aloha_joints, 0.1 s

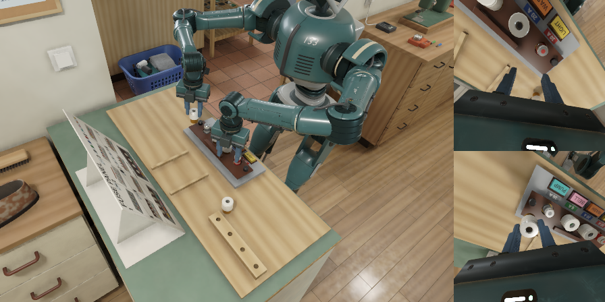R joints 82 38 -85 105 -96 92 -153, 441 -135 125, 0 0 -100, -64 77 0, 34. L joints 97 30 -105 98 -86 77 -82, 457 101 114, 0 0 -100, -50 87 0, 51. Torso joints 434. Base. Camera 910 639 873, -44 -53 -73, -80 59 5
[1.688, 0.515, -1.835, 1.718, -1.497, 1.351, -1.439, 0.47, 1.436, 0.658, -1.484, 1.832, -1.672, 1.603, -2.671, 0.31, 0.434, 0.000, 0.000, 0.000]

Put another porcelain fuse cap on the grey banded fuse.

[1.687, 0.538, -1.838, 1.689, -1.494, 1.353, -1.097, 0.47, 1.449, 0.609, -1.485, 1.898, -1.661, 1.618, -2.773, 0.18, 0.434, 0.000, 0.000, 0.000]
